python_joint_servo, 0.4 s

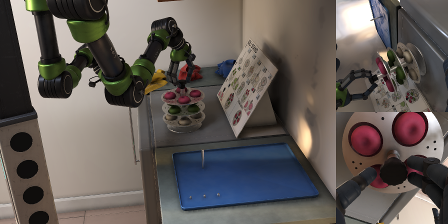R joints -40 23 92 -18 -79 -154, 539 122 1044, 0 0 -100, -98 -21 0, 38, tips 0 -28 146, 12 27 147, -12 27 147. L joints 52 -9 107 34 -106 -136, 345 299 985, 18 -92 -35, 30 39 -87, 126, tips 0 75 145, 12 -74 147, -12 -74 147. Torso joints 747. Base. Camera -230 -1378 1704, 38 82 -42, 89 -45 -7
right.servo_j([-0.698, 0.399, 1.606, -0.307, -1.374, -2.695])
right.gripper.move(0.038)
right.move_thumb(0.000, -0.028, 0.146)
right.move_index(0.012, 0.027, 0.147)
right.move_middle(-0.012, 0.027, 0.147)
left.servo_j([0.901, -0.151, 1.870, 0.597, -1.844, -2.378])
left.gripper.move(0.126)
left.move_thumb(0.000, 0.075, 0.145)
left.move_index(0.012, -0.074, 0.147)
left.move_middle(-0.012, -0.074, 0.147)
torso.move(0.747)
base.move(0.000, 0.000, 0.000)

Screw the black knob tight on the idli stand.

right.servo_j([-0.698, 0.400, 1.604, -0.308, -1.375, -2.694])
right.gripper.move(0.011)
right.move_thumb(0.000, -0.016, 0.143)
right.move_index(0.012, 0.018, 0.145)
right.move_middle(-0.012, 0.017, 0.146)
